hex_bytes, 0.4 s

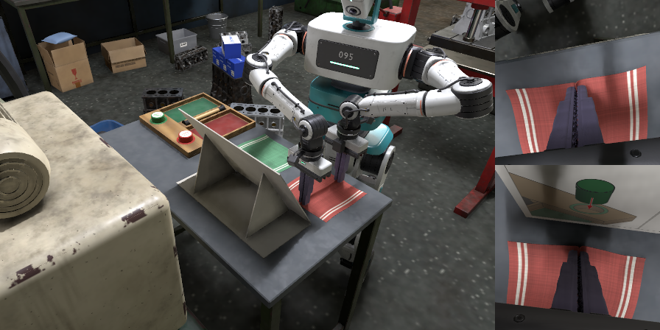R 177 796 884, 0 100 0, -65 0 76, 2. L 305 795 991, 0 100 0, 64 0 -76, 2. Base. Camera 816, 0 60 80, 100 0 0

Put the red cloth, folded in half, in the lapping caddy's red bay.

8058184627F97FD82AF798017FB4558027F981DF6C800800800
